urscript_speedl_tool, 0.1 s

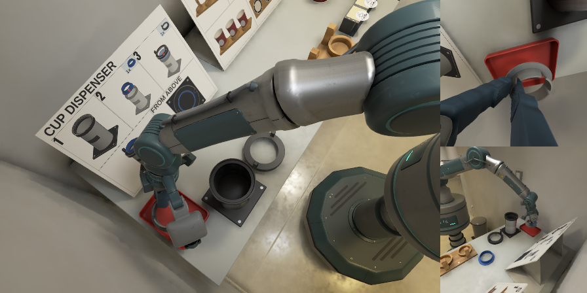R -193 674 114, -22 94 -27, 42 -16 -89, 6. Base. Camera 755, -7 93 36, 100 7 0

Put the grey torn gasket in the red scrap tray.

speedl(in_tool([0.007, -0.005, 0.025, 0.00, 0.00, 0.00]), a=5)
rq_move(255)
set_base([0.000, 0.000, 0.00])
